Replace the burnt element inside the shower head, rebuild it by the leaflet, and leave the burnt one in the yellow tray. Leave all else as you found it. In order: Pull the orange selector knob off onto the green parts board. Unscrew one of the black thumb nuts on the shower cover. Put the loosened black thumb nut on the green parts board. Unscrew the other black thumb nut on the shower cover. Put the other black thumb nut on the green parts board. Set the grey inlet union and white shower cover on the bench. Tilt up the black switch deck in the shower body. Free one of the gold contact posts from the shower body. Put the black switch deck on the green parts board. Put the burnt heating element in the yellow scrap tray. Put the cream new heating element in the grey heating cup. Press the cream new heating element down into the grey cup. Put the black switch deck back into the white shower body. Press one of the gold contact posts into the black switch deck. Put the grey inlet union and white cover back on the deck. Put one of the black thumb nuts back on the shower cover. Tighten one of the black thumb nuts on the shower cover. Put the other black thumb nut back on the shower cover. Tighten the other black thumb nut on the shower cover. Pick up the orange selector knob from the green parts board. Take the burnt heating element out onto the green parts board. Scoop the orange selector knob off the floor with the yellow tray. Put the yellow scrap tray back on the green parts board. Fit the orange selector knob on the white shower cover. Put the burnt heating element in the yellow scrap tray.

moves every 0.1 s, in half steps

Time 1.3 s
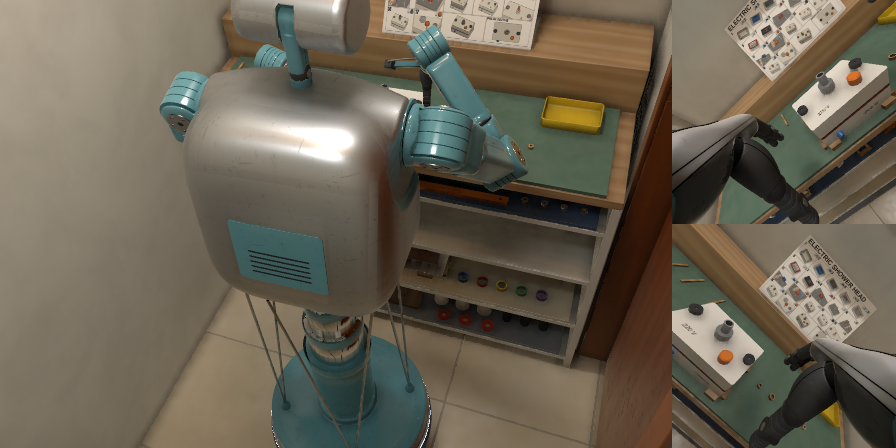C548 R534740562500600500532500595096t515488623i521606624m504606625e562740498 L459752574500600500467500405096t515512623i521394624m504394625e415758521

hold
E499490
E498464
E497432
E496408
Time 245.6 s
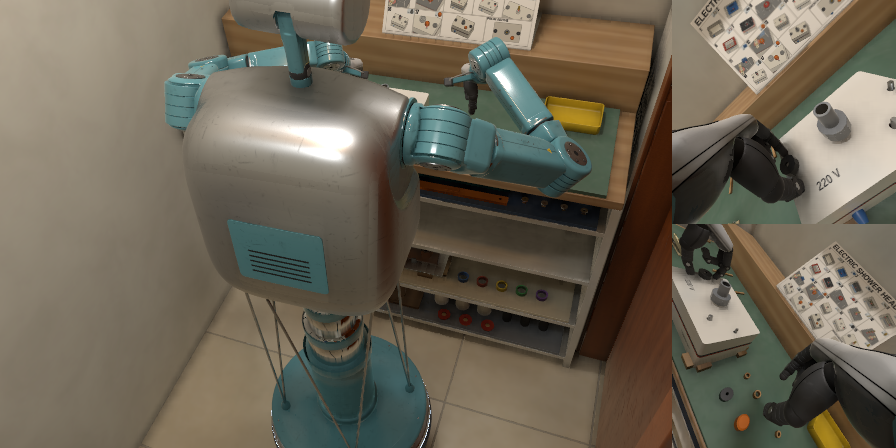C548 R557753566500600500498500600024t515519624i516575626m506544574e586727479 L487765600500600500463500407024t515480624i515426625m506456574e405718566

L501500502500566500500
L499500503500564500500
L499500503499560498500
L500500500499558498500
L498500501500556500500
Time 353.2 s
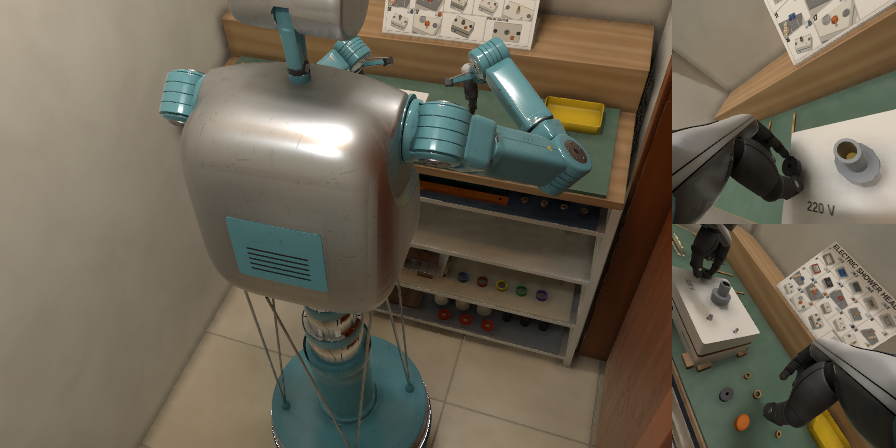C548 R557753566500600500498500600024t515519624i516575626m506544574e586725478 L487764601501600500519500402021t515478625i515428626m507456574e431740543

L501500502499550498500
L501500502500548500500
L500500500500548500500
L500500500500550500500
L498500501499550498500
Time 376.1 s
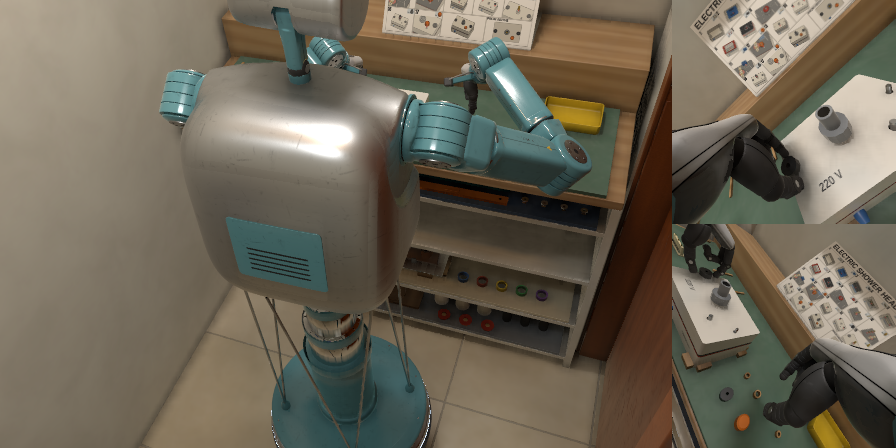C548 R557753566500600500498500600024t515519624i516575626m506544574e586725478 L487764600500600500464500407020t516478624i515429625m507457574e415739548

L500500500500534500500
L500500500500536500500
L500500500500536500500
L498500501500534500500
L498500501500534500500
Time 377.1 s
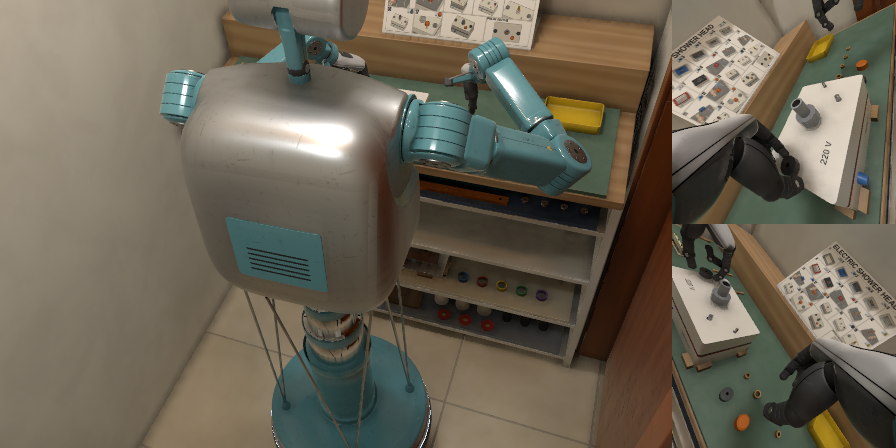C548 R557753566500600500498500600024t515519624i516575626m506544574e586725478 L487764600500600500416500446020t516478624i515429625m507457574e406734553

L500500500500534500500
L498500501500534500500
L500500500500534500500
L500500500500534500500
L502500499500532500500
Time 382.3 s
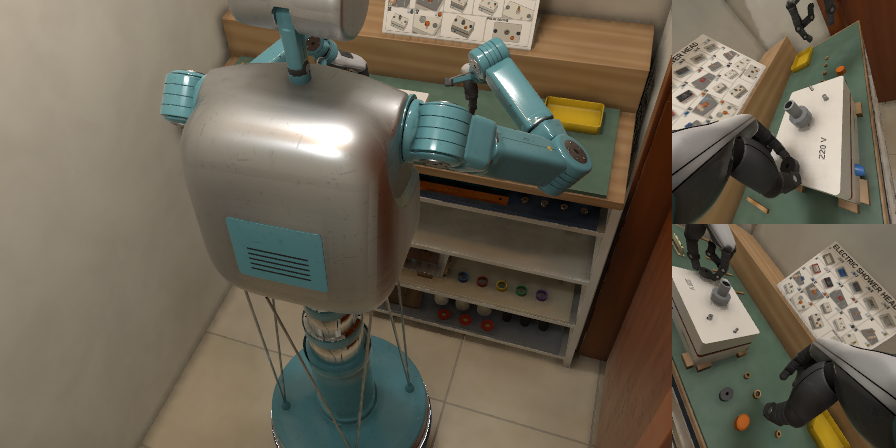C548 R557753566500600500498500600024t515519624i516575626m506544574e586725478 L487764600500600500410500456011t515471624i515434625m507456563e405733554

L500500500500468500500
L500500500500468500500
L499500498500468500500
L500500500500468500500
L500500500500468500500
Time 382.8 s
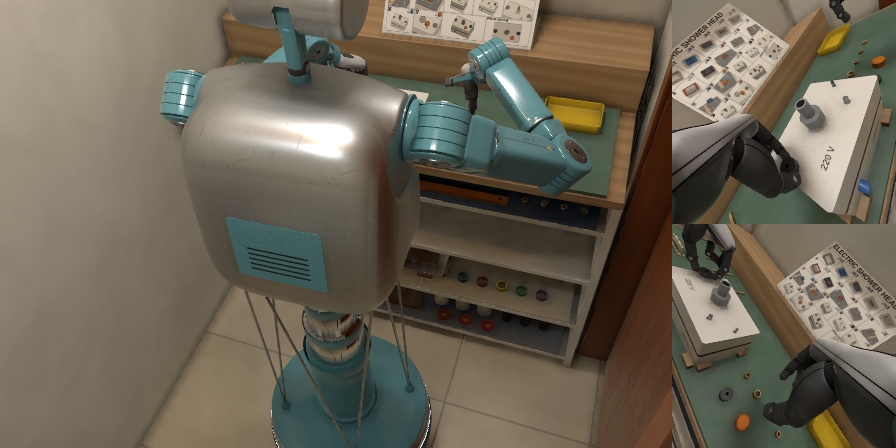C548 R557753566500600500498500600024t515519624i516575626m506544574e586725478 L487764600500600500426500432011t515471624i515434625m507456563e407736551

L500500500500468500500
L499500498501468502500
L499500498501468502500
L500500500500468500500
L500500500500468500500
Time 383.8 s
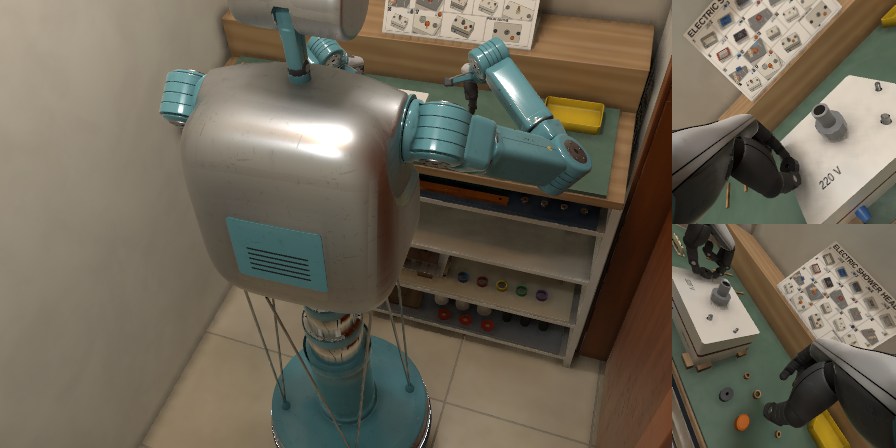C548 R557753566500600500498500600024t515519624i516575626m506544574e586725478 L487764600500600500459500409011t515471624i515434625m507456563e414739548

L500500500500460500500
L500500500500442500500
L500500500501436502500
L500500500501436502500
L500498500500436500500
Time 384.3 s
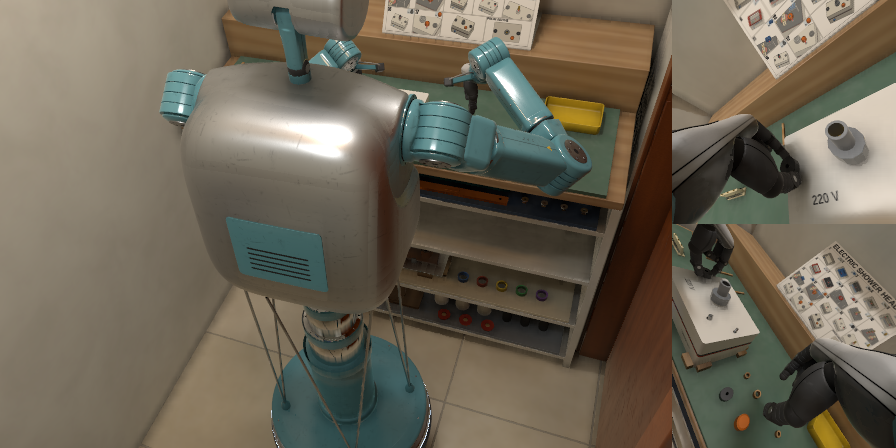C548 R557753566500600500499500600024t515519624i516575626m506544574e586725478 L487764600500600500505500400011t515471624i515434625m507456563e426740545

L500498500500436500500
L500500500500434500500
L500500500501434502500
L500500500501450502500
L502500499500476500500
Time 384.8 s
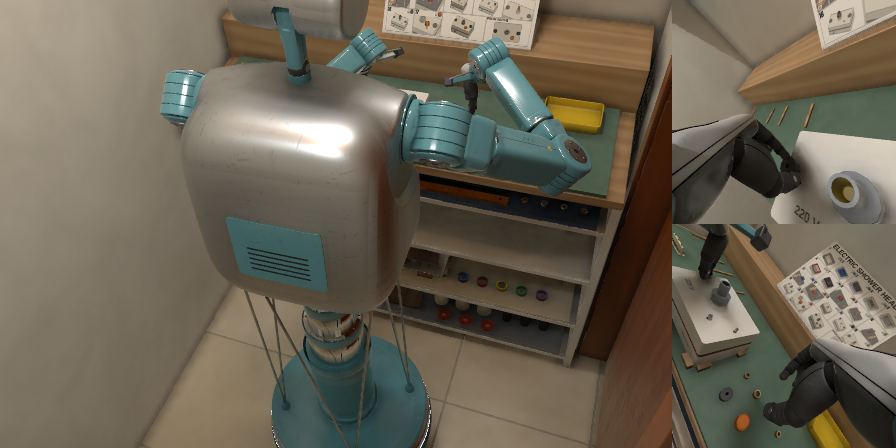C548 R557753566500600500498500600024t515519624i516575626m506544574e586725478 L487764601500600500556500417011t515471624i515434625m507456563e441736543

L499498498500494500500
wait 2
L500500500500500500500
hold
L500498500
Le494496507
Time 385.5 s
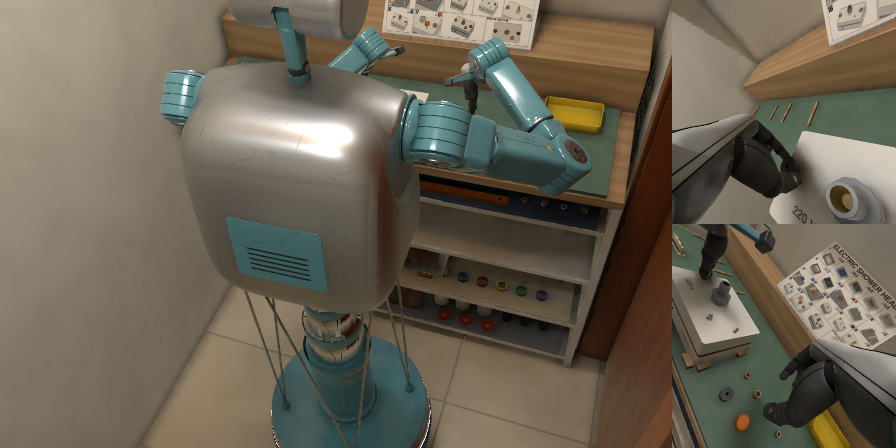C548 R557753566500600500498500600024t515519624i516575626m506544574e586725478 L487764601500600500559500419011t515471624i515434625m507456563e442736543

hold
L499496498
Le494496510
L500500500e500500500
hold
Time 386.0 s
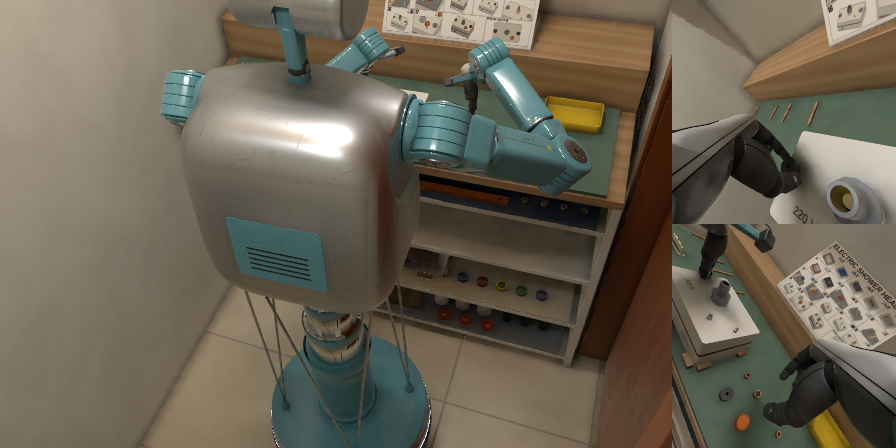C548 R557753566500600500498500600024t515519624i516575626m506544574e586725478 L487764601500600500559500419012t515472624i515434625m507456563e441735544

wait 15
L500500500t500493498i501507498m500499500
Lt500498500i500502500m500499500
Lt500501500i500499500m500501500
Lt500501500i500499500m500501500
Lt500502500i500498500
Lt500502500i500498500
Lt500503500i500497500
Lt500503500i500498500m500500502
Lt500503500m500500506
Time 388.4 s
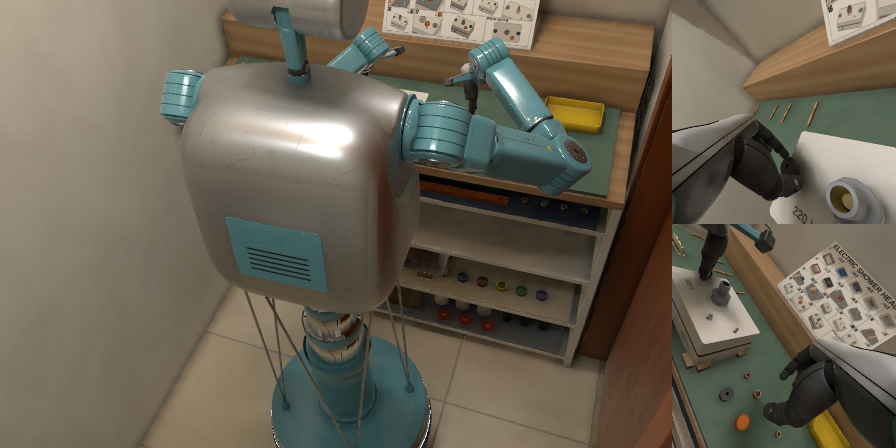C548 R557753566500600500498500600024t515519624i516575626m506544574e586725478 L487764601500600500559500419018t515476624i515430625m507456564e441735544

Lm500500507
Lm500500506
Lm499500506
Lm499500502
Lm500500502
Lm500500502
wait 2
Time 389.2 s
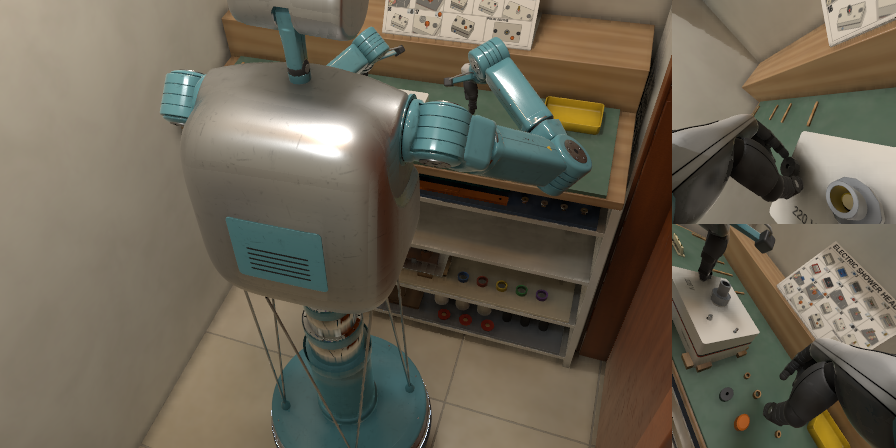C548 R557753566500600500498500600024t515519624i516575626m506544574e586725478 L487764601500600500559500419019t515477624i515429625m506457574e441735544

L500500500500506500500
L500500500500528500500
L499500498500552500500
L497500499500564500500
L498500501500564500500
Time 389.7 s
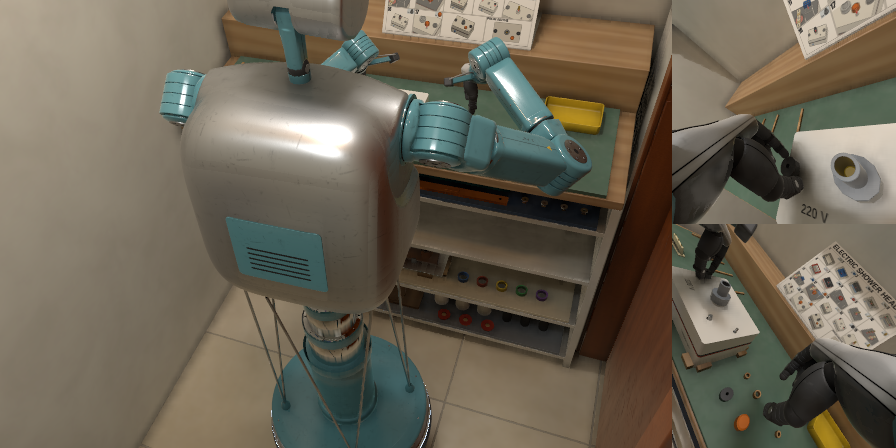C548 R557753566500600500498500600024t515519624i516575626m506544574e586725478 L487764601500600500532500405019t515477624i515429625m506457574e433739544

L498502501500564500500
L498500501500564500500
L497500499499564498500
L500500500499564498500
L500500500499564498500
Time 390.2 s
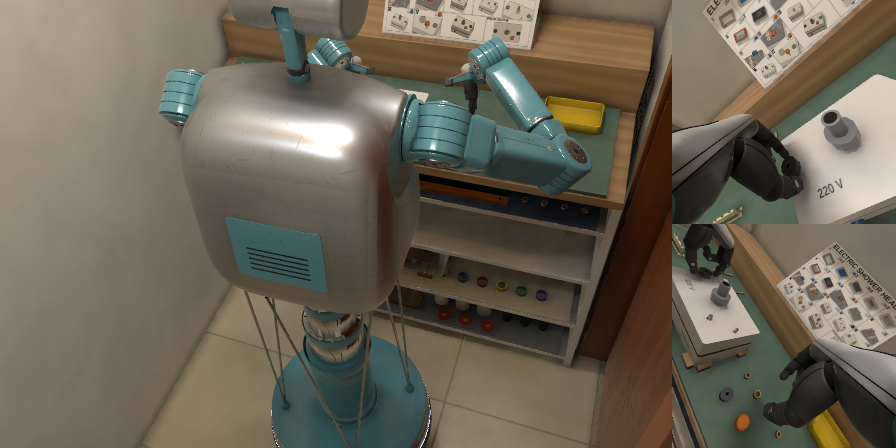C548 R557753566500600500498500600024t515519624i516575626m506544574e586725478 L487764600500600500475500403019t515477624i515429625m506457574e418740546

L500500500500564500500
L500498500500562500500
L498498501500562500500
L498500501499560498500
L498502501497558499500
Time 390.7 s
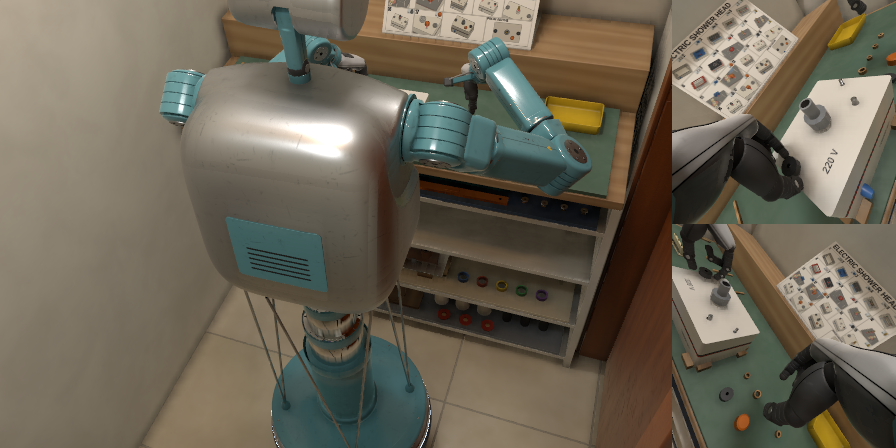C548 R557753566500600500498500600024t515519624i516575626m506544574e586725478 L487764600500600501427500432019t515477624i515429625m506457574e408737550

L501500502498556501500
L501500502500558500500
L500500500499560498500
L500500500499560498500
L500498500500550500500
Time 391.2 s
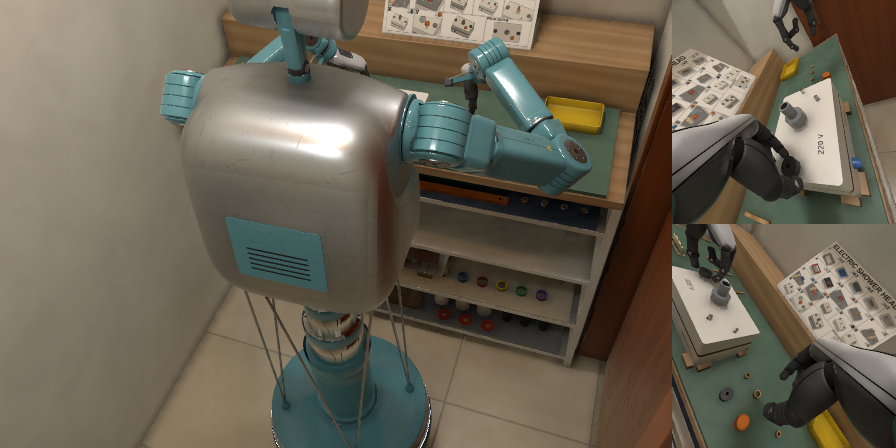C548 R557753566500600500498500600024t515519624i516575626m506544574e586725478 L487764600500600500403500477019t515477624i515429625m506457574e407730556

L500498500500528500500
hold
hold
hold
L502502499
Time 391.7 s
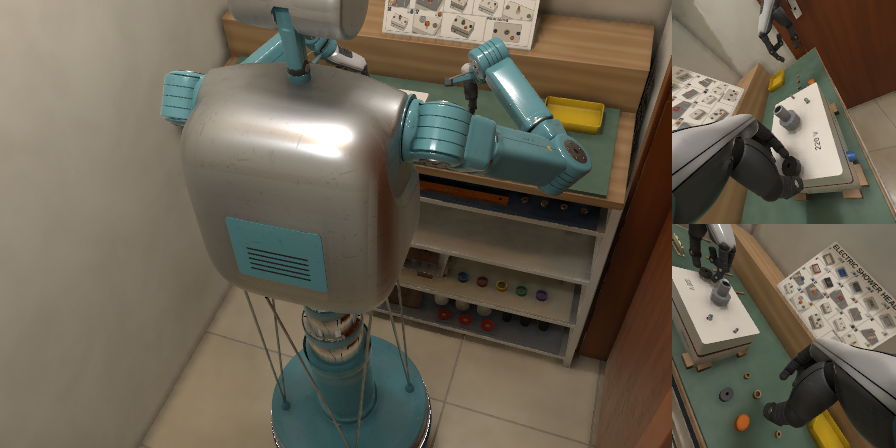C548 R557753566500600500498500600024t515519624i516575626m506544574e586725478 L487763600500600500401500490019t515477624i515429625m506457574e408729557

hold
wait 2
Lt500495500i500505500
hold
Lt500495500i500505500
Lt500495500i500505500
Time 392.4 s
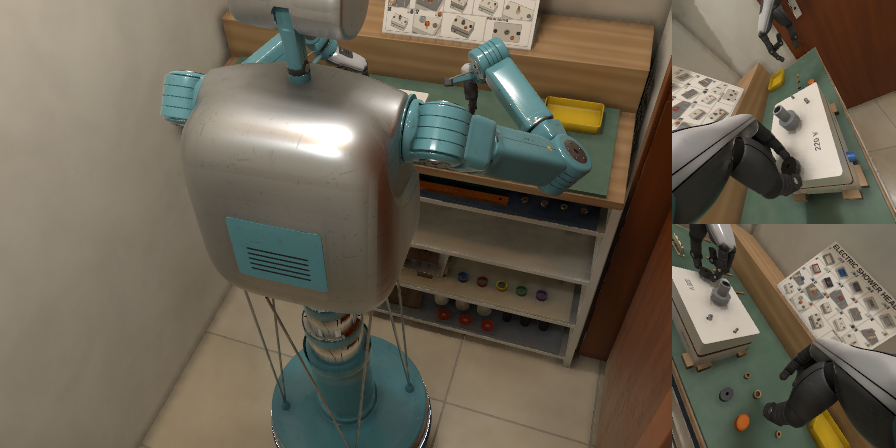C548 R557753566500600500498500600024t515519624i516575626m506544574e586725478 L487764600500600500401500490013t515473625i515434626m506457574e408729557

Lt500501500i500503500
Lt500496499i500504499
Lt501492498i501507498m500500497
Lt501489497i501510497
Lm500500497
Lt501489497i501511497m500500497
Lm500500497
Lm500500497
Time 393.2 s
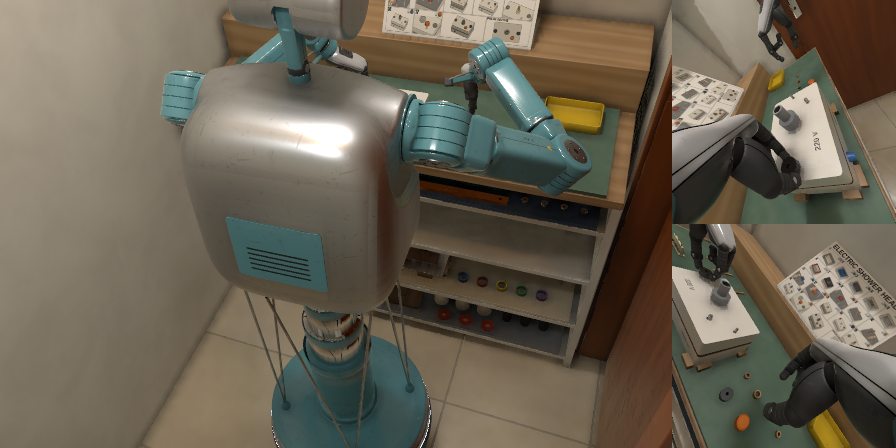C548 R557753566500600500498500600024t515519624i516575626m506544574e586725478 L487764600500600500401500490012t515472624i515435625m506456569e408729557

Lm500500497
hold
Lm500500497
hold
Lm500500497
hold
hold
Lm500499499
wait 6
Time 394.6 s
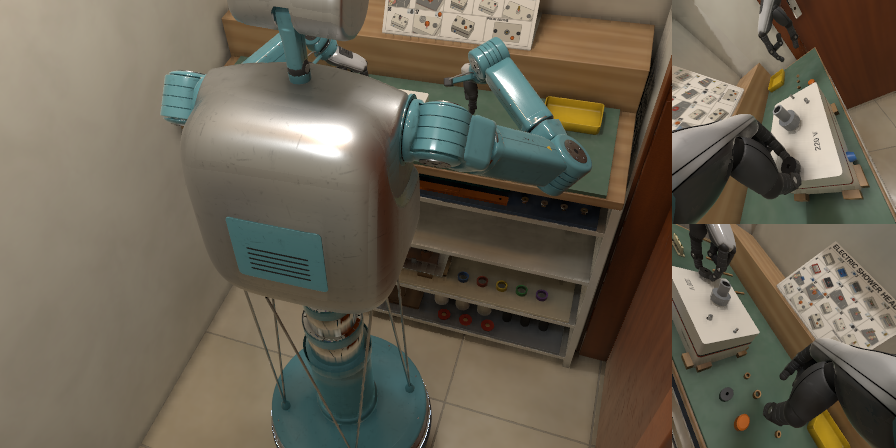C548 R557753566500600500498500600024t515519624i516575626m506544574e586725478 L487764600500600500401500490012t515472624i515435625m506455563e408729557

L500500500500488500500
L499500498500462500500
L499498498500442500500
L500500500500434500500
L500500500500434500500
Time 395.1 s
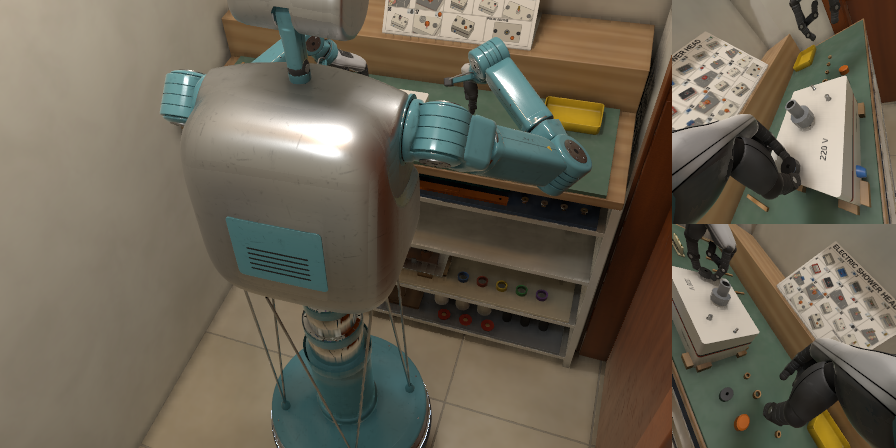C548 R557753566500600500498500600024t515519624i516575626m506544574e586725478 L487764600500600500413500451012t514472624i515435625m506455563e406733554

L500498500500436500500
L500500500500438500500
L500500500500438500500
L499500498500436500500
L500500500501432502500
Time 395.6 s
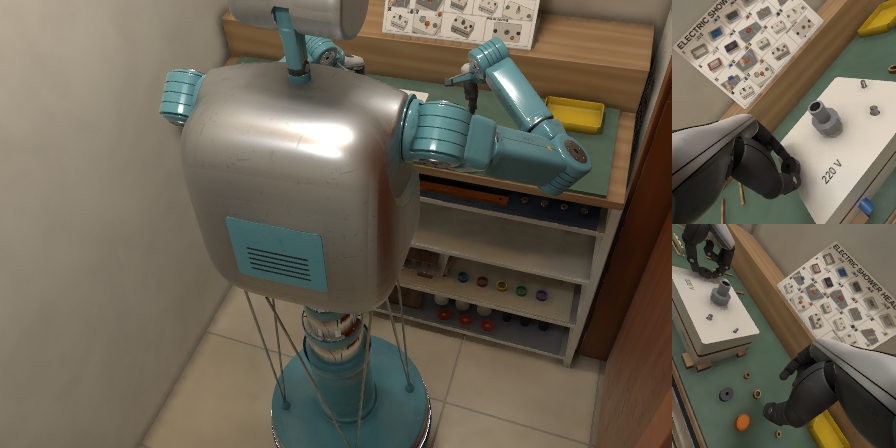C548 R557753566500600500498500600024t515519624i516575626m506544574e586725478 L487764600501600500453500412012t514472624i515435625m506455563e411738549

L500500500501428502500
L500500500500426500500
L500500500500424500500
L499498498501424502500
L499498498501422502500
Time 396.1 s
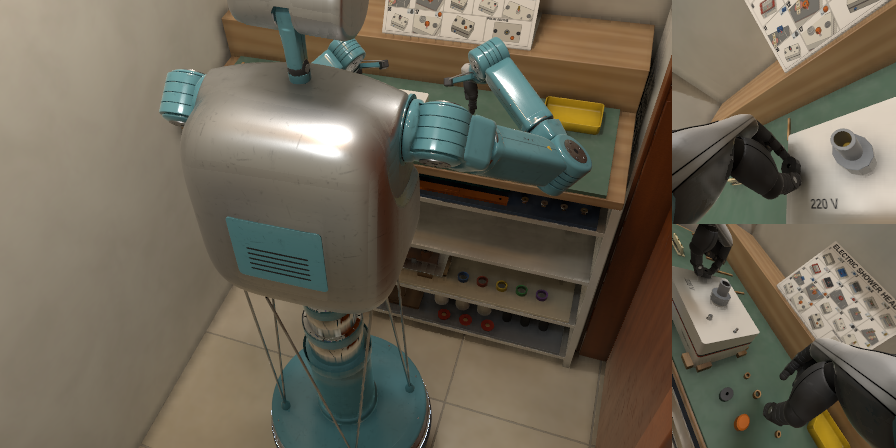C548 R557753566500600500498500600024t515519624i516575626m506544574e586725478 L487764601501600501518500402012t515472624i515435625m506455563e427740544

L500500500500422500500
L500500500498424501500
L500498500499448503500
L502500499501478502500
hold
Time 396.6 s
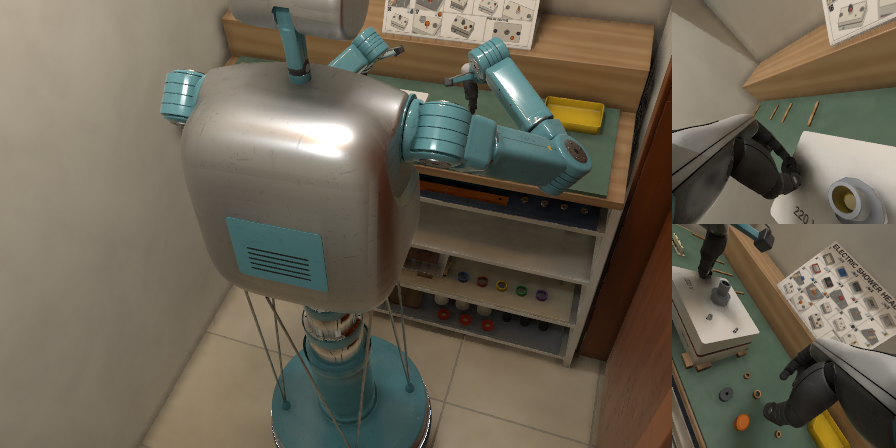C548 R557753566500600500498500600024t515519624i516575626m506544574e586725478 L487764601500600501559500419012t515472624i515435625m506455563e442736543

L499500498
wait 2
L500500500
hold
L500498500
Le494496510
L500498500
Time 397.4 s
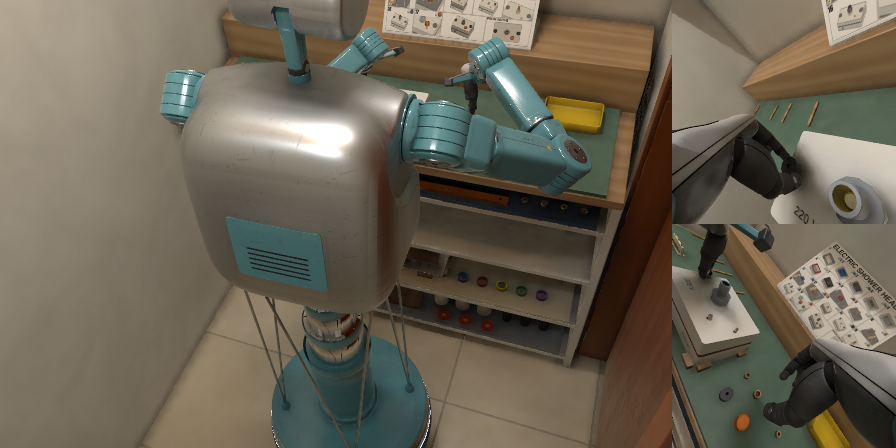C548 R557753566500600500498500600024t515519624i516575626m506544574e586725478 L487764601500600501559500419012t515472624i515435625m506455563e441736543

L500496500
Le494496507
L500500500e500500500
hold
hold
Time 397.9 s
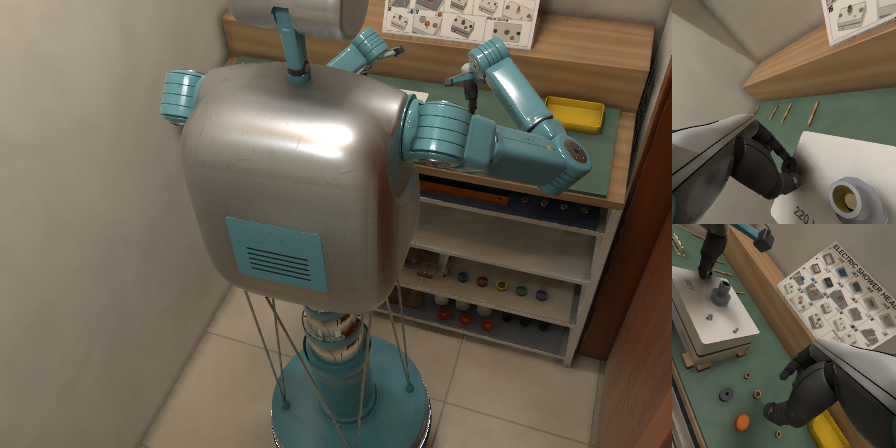C548 R557753566500600500498500600024t515519624i516575626m506544574e586725478 L487764601500600501559500419012t515472624i515435625m506455563e441736544

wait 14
L500500500t501493498i501507498
Lt500498500i500502500
Lt500501500i500499500
Lt500501500i500498500
Lt500502500i500498500
Lt500502500i500498500
Lt500504500i500497500
Lt500502500i500497500m500501503
Lm500500506
Lt501500500m500502507
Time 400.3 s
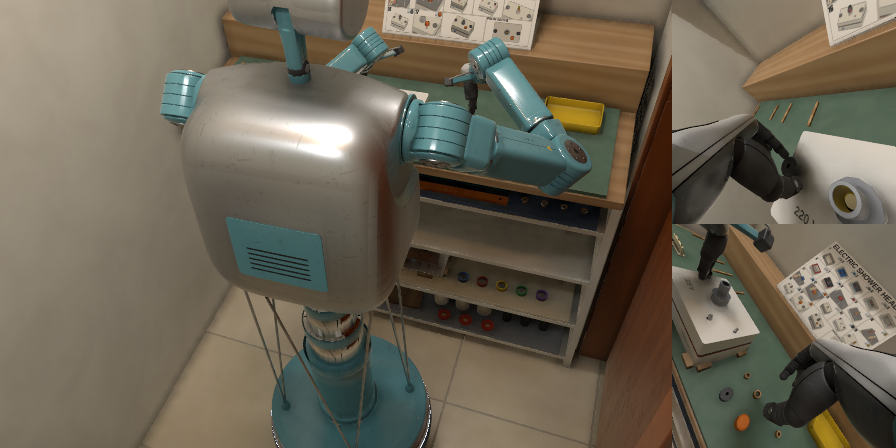C548 R557753566500600500498500600024t515519624i516575626m506544574e586725478 L487764601500600501559500419019t514477624i515430626m506456567e441736544

Li500499500m500501507
Lm500500505
hold
hold
Lm500500502
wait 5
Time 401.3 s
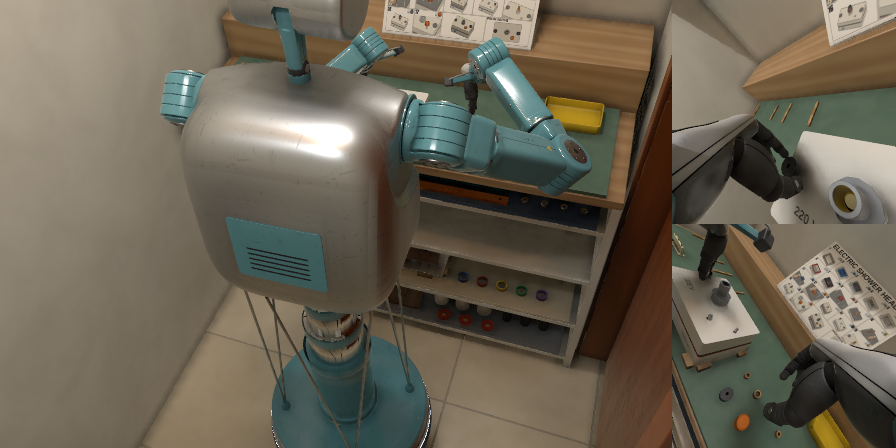C548 R557753566500600500498500600024t515519624i516575626m506544574e586725478 L487764601500600501559500419019t515477624i515429626m507457574e441736544

L500500500500508500500
L500500500500530500500
L500500500500552500500
L497500499500564500500
L497500499500566500500
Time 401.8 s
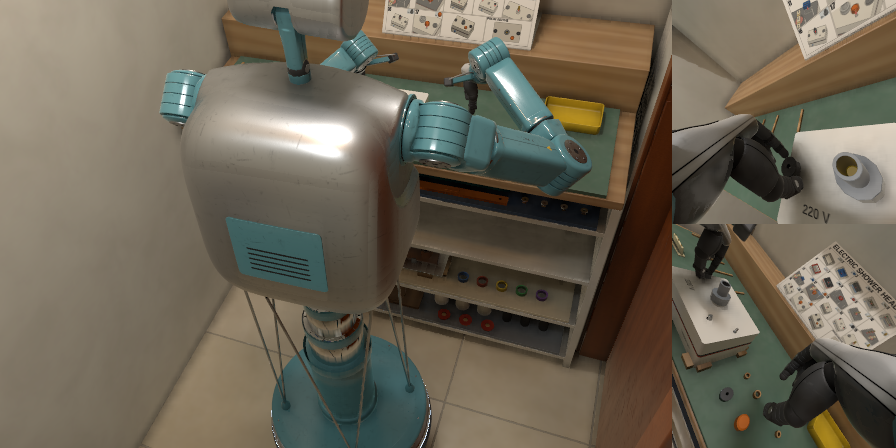C548 R557753566500600500498500600024t515519624i516575626m506544574e586725478 L487763601500600501531501405019t515477624i515429626m507457574e432739544

L500502500500566500500
L500500500500564500500
L500500500499564498500
L500500500499564498500
L500500500500556500500
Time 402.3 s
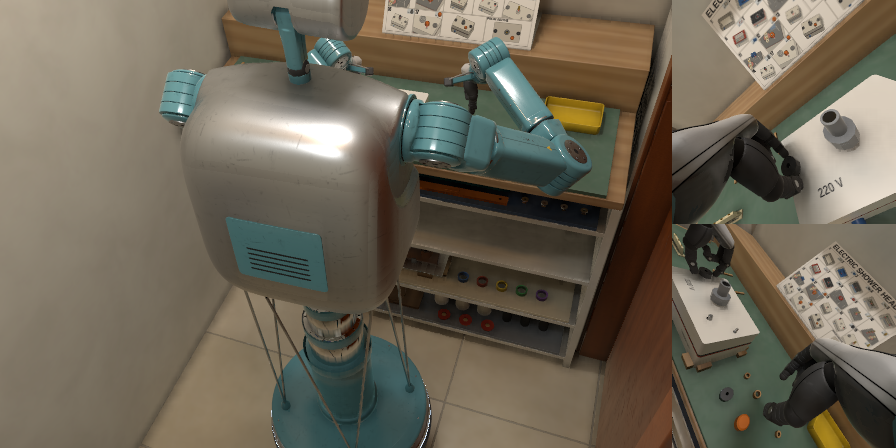C548 R557753566500600500498500600024t515519624i516575626m506544574e586725478 L487764600500600501473501404019t515477624i515429626m507457574e418740546

L498500501500532500500
L498498501499512498500
hold
L502500499
hold
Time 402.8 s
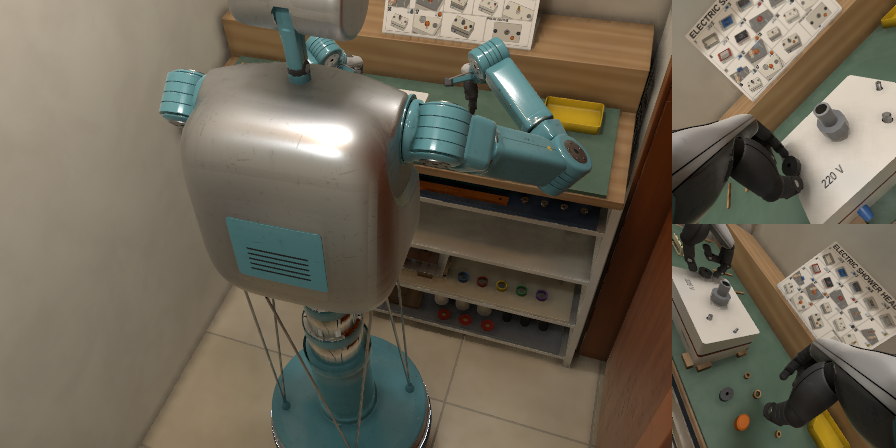C548 R557753566500600500498500600024t515519624i516575626m506544574e586725478 L487763600501600501459501409019t515477624i515429626m507457574e414740547

hold
L501500502
hold
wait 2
Lt500497500i500505500
Lt500496500i500506500
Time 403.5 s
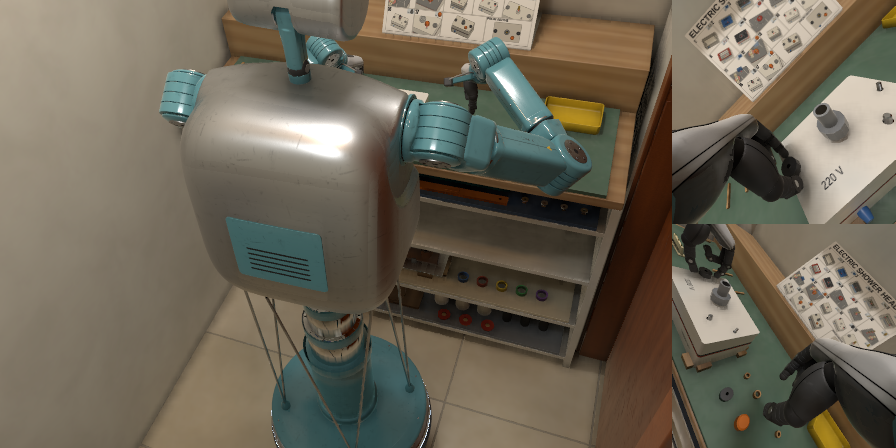C548 R557753566500600500498500600024t515519624i516575626m506544574e586725478 L487764601501600500459501409019t515477624i515429626m507457574e414740547

Lt500496500i500506500
Lt500496500i500506500
Lt500501500i500502499
Lt500497499i501505498m500500499
Lt500493498i501509497m500500497
Lt501490498i502511497
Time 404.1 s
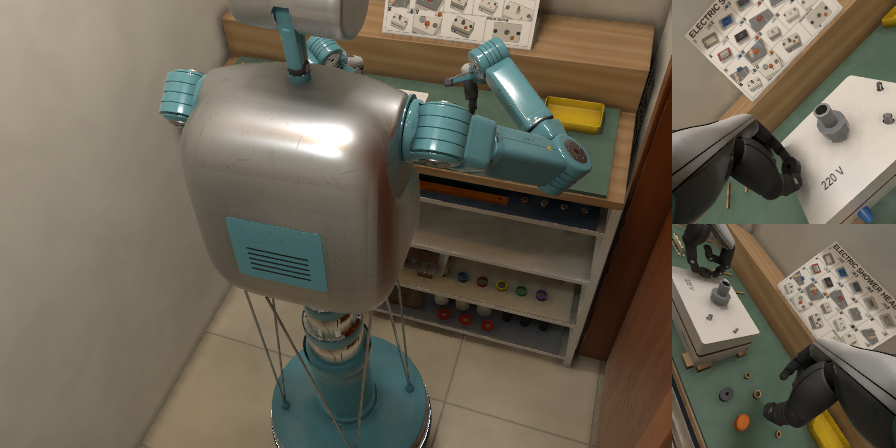C548 R557753566500600500498500600024t515519624i516575626m506544574e586725478 L487764601501600500459501409012t515473624i515435625m507457573e414740547

Lm500500497
Lm500500497
Lm500500497
Lm500500497
Lm500500497
hold
Lm500500497
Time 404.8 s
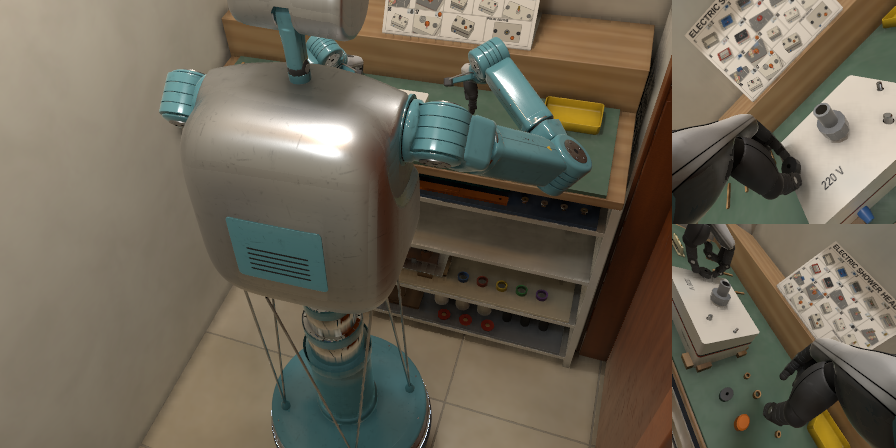C548 R557753566500600500498500600024t515519624i516575626m506544574e586725478 L487764601501600500459501409012t515473624i516435625m507456566e414740547

hold
Lm500500497
hold
hold
Lm500499499
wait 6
L499500498500492500500
L499500498500468500500
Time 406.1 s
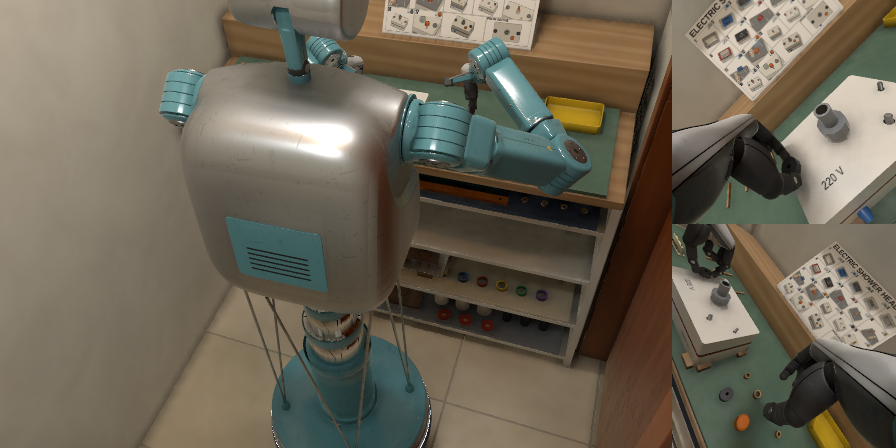C548 R557753566500600500498500600024t515519624i516575626m506544574e586725478 L487764601501600500461501408012t515473624i516435625m507456563e415740547

L500500500500446500500
L500500500500436500500
L500500500501436502500
L500500500501434502500
L499500498500434500500
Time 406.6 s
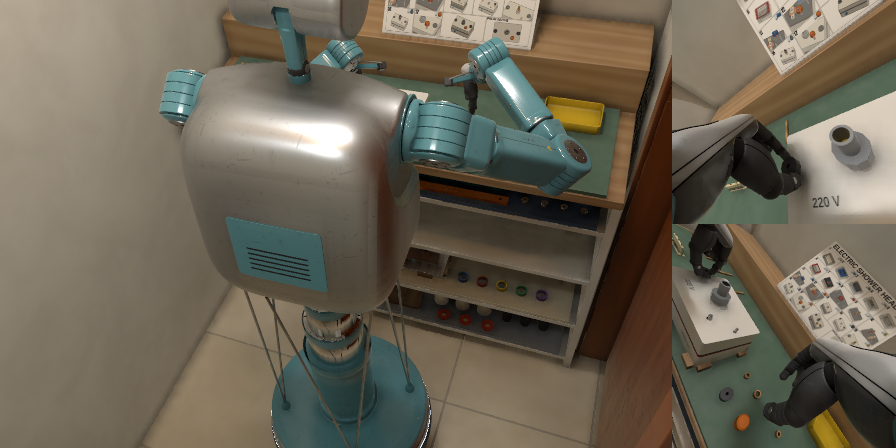C548 R557753566500600500498500600024t515519624i516575626m506544574e586725478 L487764601500600501512500401012t515473624i516435625m507456563e428741544

L499500498500434500500
L500500500501434502500
L500498500501442502500
L499498498500466500500
L499500498500488500500
